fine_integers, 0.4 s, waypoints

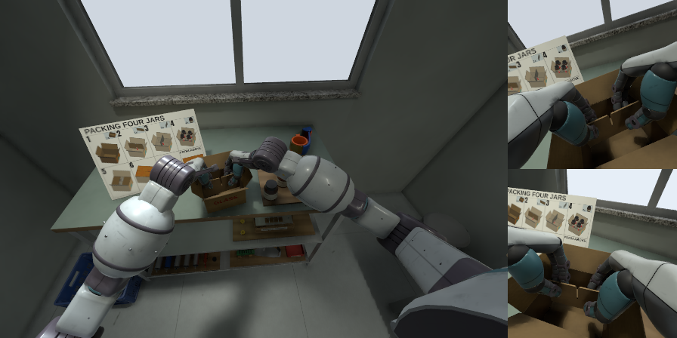R 658 -48 945, -2 43 -90, 100 7 1, 25, tips 21 35 153, 30 80 154, 6 80 155. L 648 36 948, 7 -25 -97, -99 -10 -4, 0, tips 22 -49 153, 30 -68 154, 5 -67 154. Base. Head -14 46. Camera 162 -20 1497, 68 -17 -72, -25 -97 0
65769,-4800,94527,-19070,-20406,-4409,2466,2116,3521,15296,2967,8022,15407,602,8031,15450,64803,3591,94794,22087,-20028,3318,0,2154,-4853,15295,3005,-6762,15386,545,-6669,15442,0,0,0,-2506,7998

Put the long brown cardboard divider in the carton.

65833,-4913,97313,-19071,-20406,-4410,2422,2113,3576,15295,2965,8094,15441,606,7967,15442,64804,3584,94791,22086,-20027,3320,0,2253,-6002,14915,2977,-6188,15168,582,-6223,15256,-13,0,-1,-2510,7978
